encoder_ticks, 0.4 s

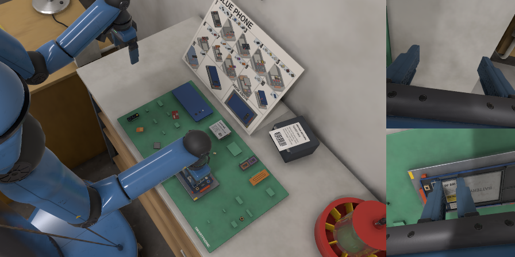R joints 9 0 102 0 -103 -5, 434 -270 43, 0 0 -100, 6 100 0, 21. L joints 0 16 99 0 -114 0, 520 216 132, 1 0 -100, 0 100 0, 94. Torso joints 780. Base. Camera 125 -563 1069, 35 36 -86, 78 -63 6
2148,2054,3212,2050,879,1988,21,2047,2226,3178,2046,749,2048,94,780,0,0,2048

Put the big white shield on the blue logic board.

2148,2054,3211,2049,879,1988,36,2047,2226,3178,2046,749,2048,94,780,0,0,2048
